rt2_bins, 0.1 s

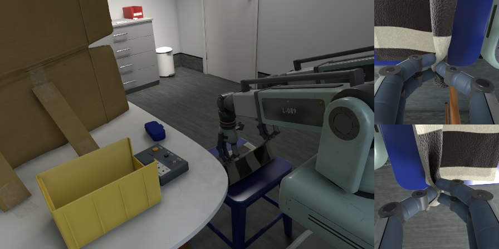R 535 -193 570, -1 0 -100, 100 -3 -1, 0, tips 0 -8 143, 12 7 145, -12 7 145. L 539 45 569, 0 0 -100, -100 4 0, 0, tips 0 7 143, 12 -9 146, -12 -8 145. Camera -89 664 1210, 72 -50 -48, -61 -79 -8

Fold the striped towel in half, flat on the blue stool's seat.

0 140 128 124 128 128 128 255 128 128 128 128 128 128 128 128 128 138 128 123 128 128 128 255 128 128 128 128 128 128 128 128 128
